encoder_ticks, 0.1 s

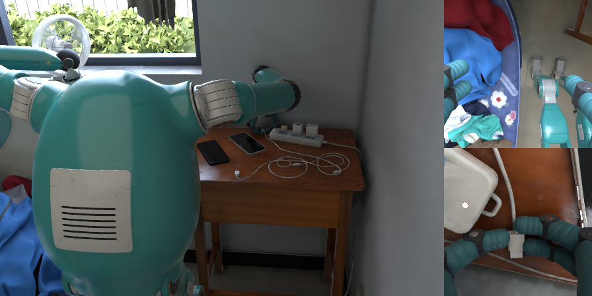R joints 79 51 -55 58 75 -83 -87, 618 -315 746, 0 0 -100, -33 94 0, 7, tips 0 -16 130, 12 5 132, -12 12 131. L joints 96 93 -76 134 -85 78 -26, 369 276 892, 0 0 -100, 1 -100 0, 95, tips 0 57 146, 12 -56 146, -12 -56 146. Torso joints 421. Base. Camera -945 -409 1585, 86 14 -50, 13 -99 -5
2948,2623,1419,2708,2897,1106,1055,7,0,-16,130,12,5,132,-12,12,131,3144,3106,1182,3571,1076,2935,1748,95,0,57,146,12,-56,146,-12,-56,146,421,0,0,2048

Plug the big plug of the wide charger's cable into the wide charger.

2951,2627,1421,2715,2899,1100,1057,0,0,-10,127,12,0,129,-12,7,129,3144,3107,1182,3571,1076,2935,1748,96,0,56,146,12,-56,146,-12,-56,146,421,0,0,2048
